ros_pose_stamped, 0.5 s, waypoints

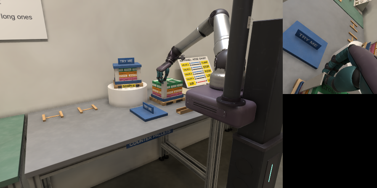R 572 -47 994, 3 4 -100, 4 100 4, 0, tips 15 40 124, 24 53 125, 6 54 125, -10 43 56, -22 42 51. Base. Camera -390 695 1275, 82 -48 -29, -51 -86 -3
pose: {position: {x: 0.5717, y: -0.0468, z: 0.9943}, orientation: {x: 0.021, y: 0.999, z: 0.022, w: 0.013}}
gripper: {position: 0.0000}
thumb: {thumb_x: 0.0150, thumb_y: 0.0402, thumb_z: 0.1245}
index: {index_x: 0.0236, index_y: 0.0532, index_z: 0.1253}
middle: {middle_x: 0.0063, middle_y: 0.0540, middle_z: 0.1255}
ring: {ring_x: -0.0102, ring_y: 0.0427, ring_z: 0.0559}
little: {little_x: -0.0218, little_y: 0.0416, little_z: 0.0506}
base: {forward: 0.0000, left: 0.0000, turn_left: 0.000}

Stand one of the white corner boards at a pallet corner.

pose: {position: {x: 0.5717, y: -0.0467, z: 0.9863}, orientation: {x: 0.021, y: 0.999, z: 0.022, w: 0.013}}
thumb: {thumb_x: 0.0179, thumb_y: 0.0522, thumb_z: 0.1205}
index: {index_x: 0.0223, index_y: 0.0472, index_z: 0.1232}
middle: {middle_x: 0.0056, middle_y: 0.0480, middle_z: 0.1224}
ring: {ring_x: -0.0106, ring_y: 0.0422, ring_z: 0.0557}
little: {little_x: -0.0214, little_y: 0.0416, little_z: 0.0505}
base: {forward: 0.0000, left: -0.0002, turn_left: 0.000}
